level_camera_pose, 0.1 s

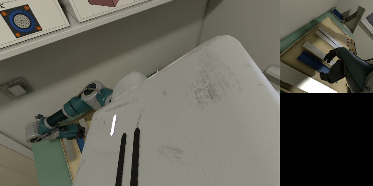R -408 750 353, 0 100 1, 83 -1 55, 40, tips 15 19 124, 23 74 126, 7 74 125, -10 40 66, -21 39 59. Base. Camera 1649, -5 76 65, 100 7 0
R398688338500600501583499555040t500500500i500500500m500500500r500500500l500500500 B500500500

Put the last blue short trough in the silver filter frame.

R398688338500600501583499555041l500500501
